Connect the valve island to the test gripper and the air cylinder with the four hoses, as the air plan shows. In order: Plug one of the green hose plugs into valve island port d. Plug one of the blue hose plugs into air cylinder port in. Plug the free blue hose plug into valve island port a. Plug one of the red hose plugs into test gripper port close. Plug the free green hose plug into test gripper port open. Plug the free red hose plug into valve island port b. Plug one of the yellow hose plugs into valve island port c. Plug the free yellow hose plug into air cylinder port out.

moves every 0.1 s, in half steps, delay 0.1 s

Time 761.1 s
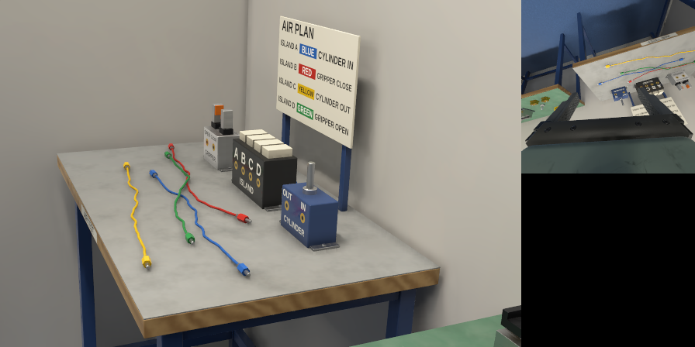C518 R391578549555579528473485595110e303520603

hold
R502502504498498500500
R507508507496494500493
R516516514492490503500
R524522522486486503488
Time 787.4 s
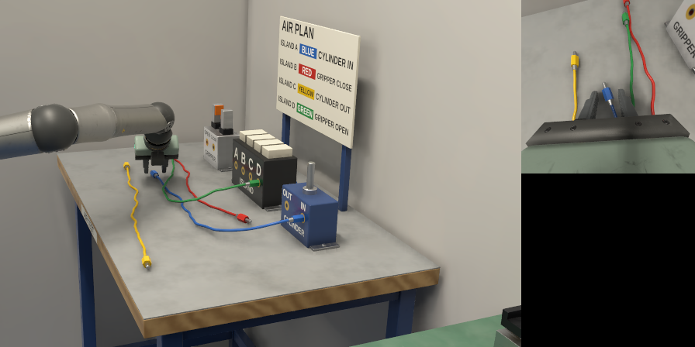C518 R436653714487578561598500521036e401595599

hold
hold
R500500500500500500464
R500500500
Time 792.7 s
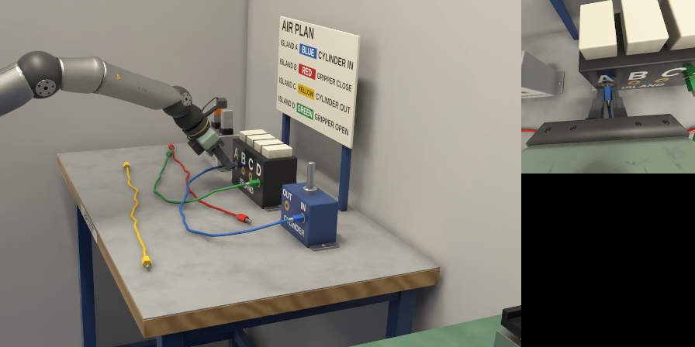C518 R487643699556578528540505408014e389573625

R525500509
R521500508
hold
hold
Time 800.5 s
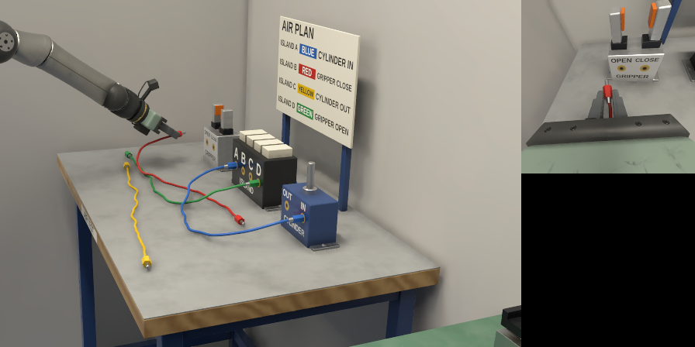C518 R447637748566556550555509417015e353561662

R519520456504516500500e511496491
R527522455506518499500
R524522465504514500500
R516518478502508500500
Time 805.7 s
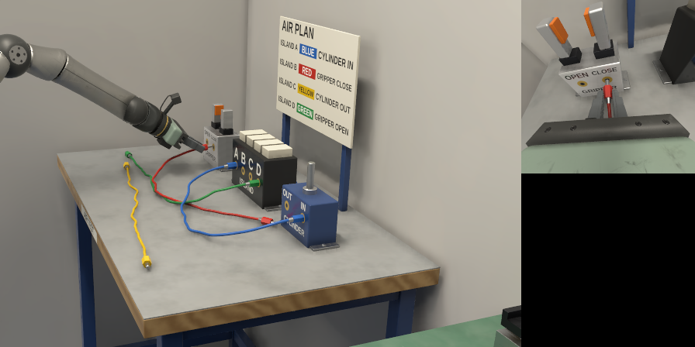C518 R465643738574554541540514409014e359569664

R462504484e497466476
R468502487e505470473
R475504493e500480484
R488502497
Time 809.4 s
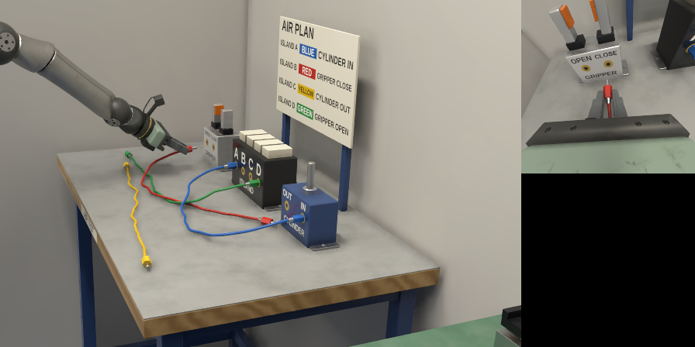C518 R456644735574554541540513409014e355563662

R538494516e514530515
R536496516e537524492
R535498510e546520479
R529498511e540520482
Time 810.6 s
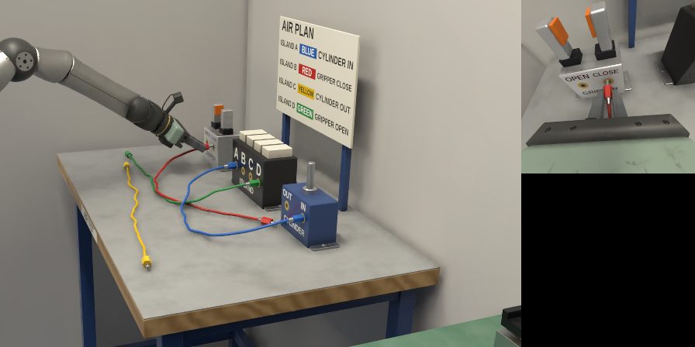C518 R467643739573555540540513409014e366571659

R492500497
R475500491
R458502484e443478528
R454502483e464468502
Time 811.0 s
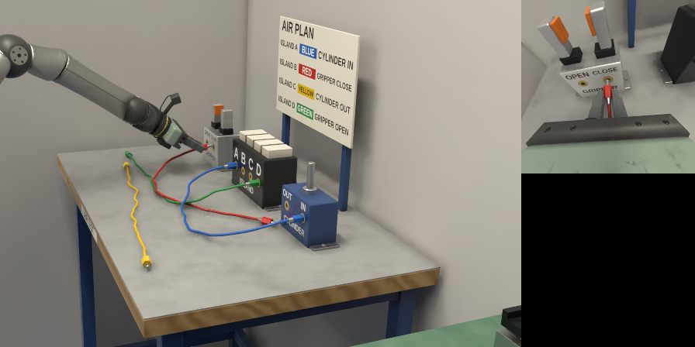C518 R464643738574554541540514409014e359569664

R462504482e492466481
R470504485e502472478
R479504494500500500500e501484488
Re500496496
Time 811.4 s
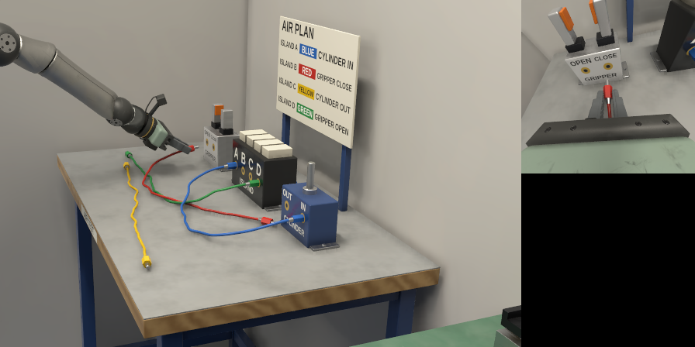C518 R456644735574554541540513409014e355563662

hold
hold
R510498503
R523498506
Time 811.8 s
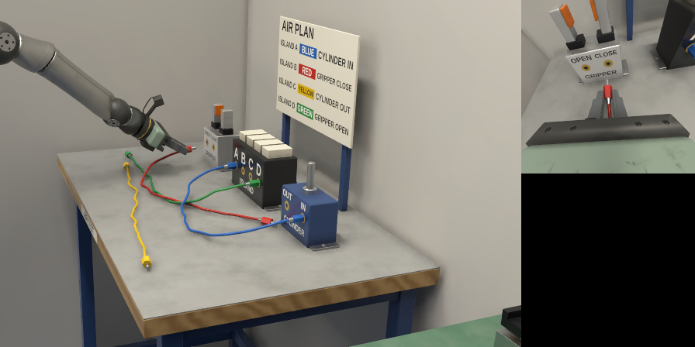C518 R455644735574554541540513409014e355562661

R529498507
R533498507
R533496511
R532496515e530522495
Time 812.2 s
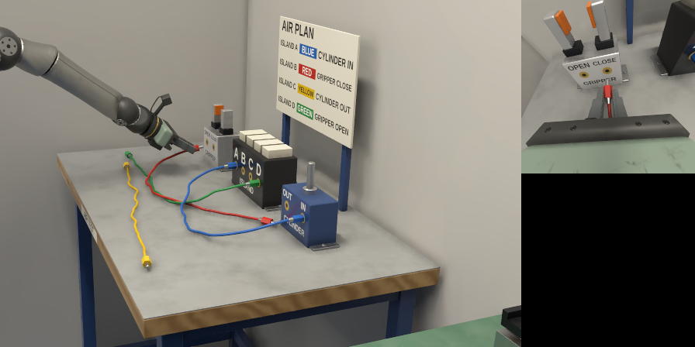C518 R461643736574554540540514409014e355567665

R530496513e553514470
R529498507
R519500510
R517498508
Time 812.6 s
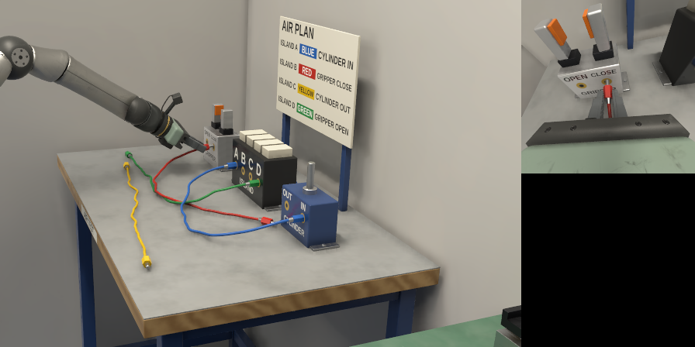C518 R467643738574554540540513409015e363571662

R521498506
hold
hold
R513498505
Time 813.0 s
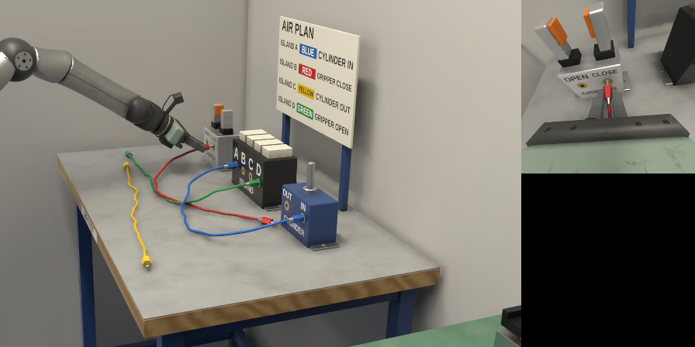C518 R467643739573555540540513409014e365571660

R504498500
R489500495
R475498489e449486534
R462500486e456476519
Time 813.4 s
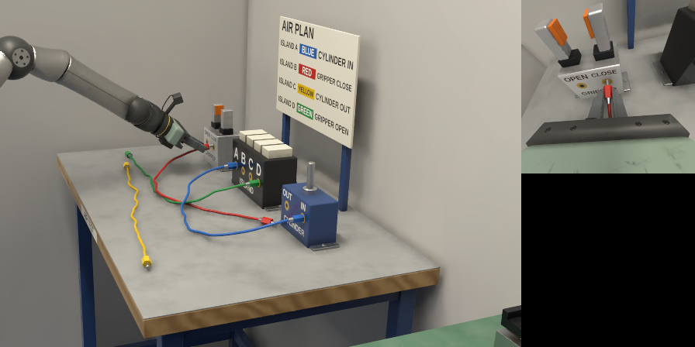C518 R466643738574554541540514409014e361570662

R458502484e479468492
R462506484e496468480
R465504490
R477502494
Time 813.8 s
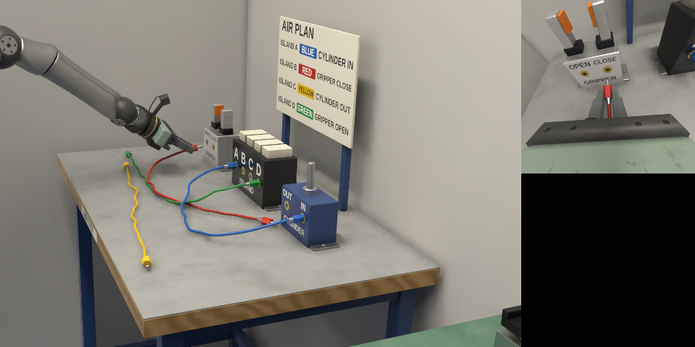C518 R458643735574553541540513409014e355564662

R490502499
hold
R500500500
hold
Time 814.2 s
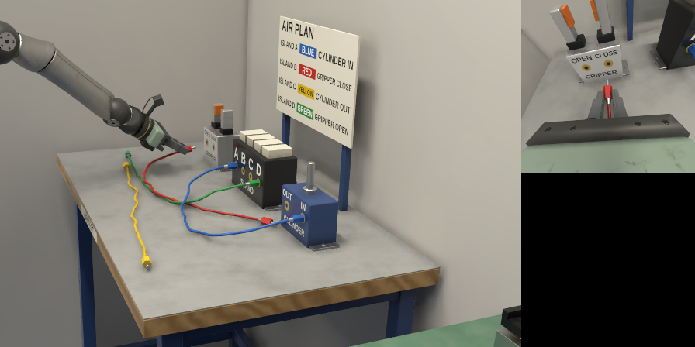C518 R455644735574554540540513409014e355562661

R506500501
R515498504
R525500507
R535500508
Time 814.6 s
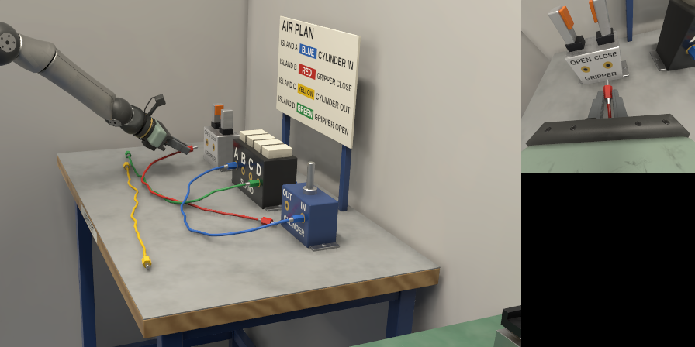C518 R456644735574554541540513409014e355563662

R539498512
R534496515e523528504
R530496515
R529498507
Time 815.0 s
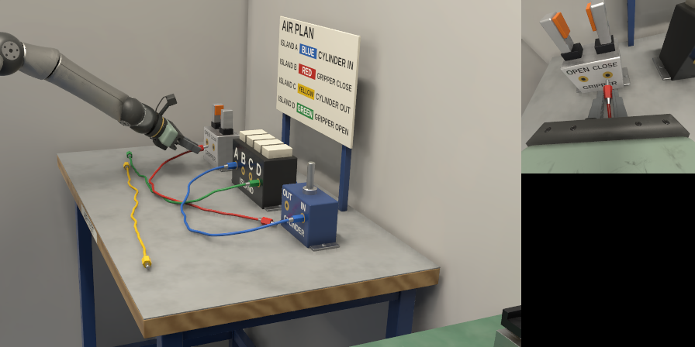C518 R464644738574554541540513409014e357569665

R521500510
R515498508
R519498506
hold
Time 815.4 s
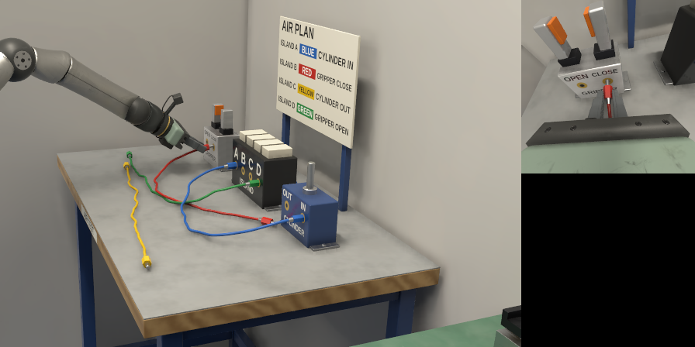C518 R467643739574554540539513409014e364571661

hold
R511498505
R502498502
R489498495
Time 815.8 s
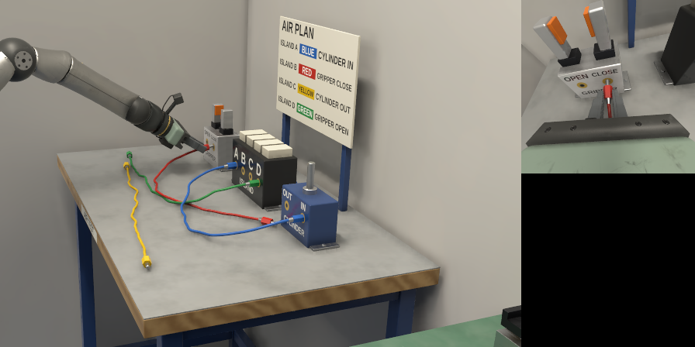C518 R467643739573555540540513409014e364571661

R475498489
R464500488e447482528
R464502488e472474501
R468502483
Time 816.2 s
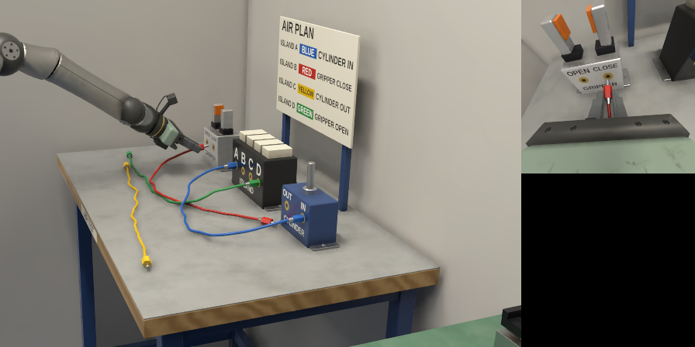C518 R462643737574553541540513409014e355569666

R468502487
R471502491
R481504496
R494502499
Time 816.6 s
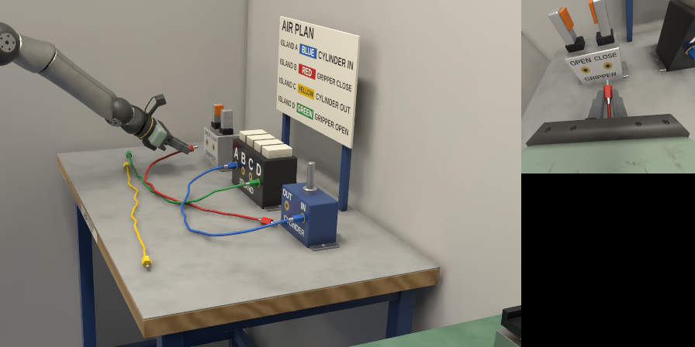C518 R455643735574553541540513409014e355562661

hold
hold
R514530484495502509500e474528539
R522534484493504513500
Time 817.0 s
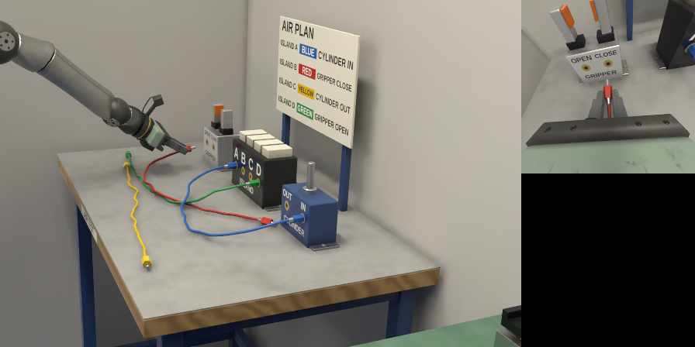C518 R455644735574554541540513409014e355562661

R514490515499498506500e423564585
R519458530499494508500e447572566
R535474526494494517500e498582540
R542496516492498515500
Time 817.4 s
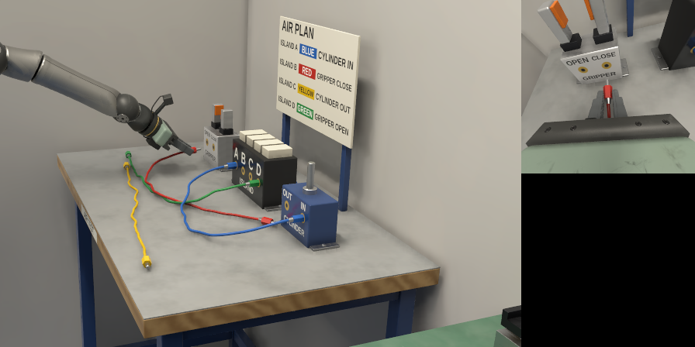C518 R459643736569561540540514409014e342576677

R537498508495498509500
R529498509
R525500507
R517500506
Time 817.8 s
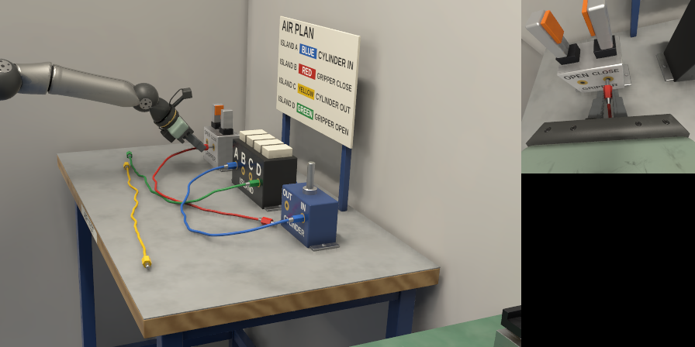C518 R467643739563568538540513409014e349587679

R513498509
R511500507
R507498505502500500500
hold
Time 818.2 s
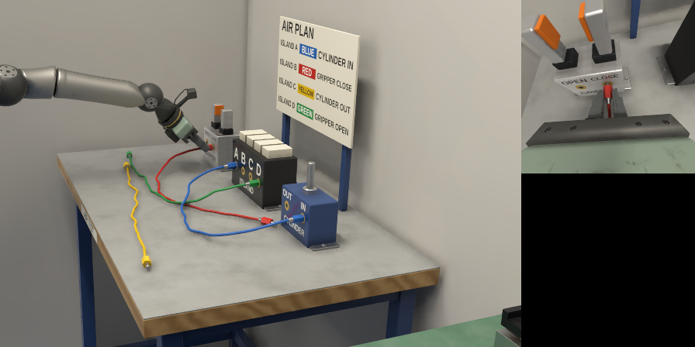C518 R469643739563569537540513409014e352590678

hold
R515500504e505530506
R519500506e505554512
R521500508e505560510
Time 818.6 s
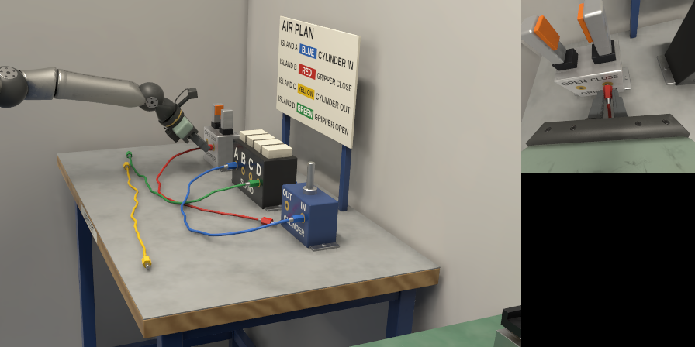C518 R469643740562569538540514409014e352592679

R517500510e507556507
R513498509502500496500e506538503
Re506516497
hold
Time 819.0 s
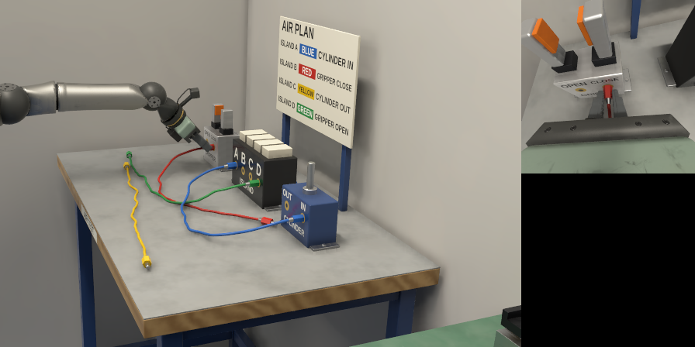C518 R470643740562569537540514409014e352603681

hold
R500500502
R490500499
R488500497
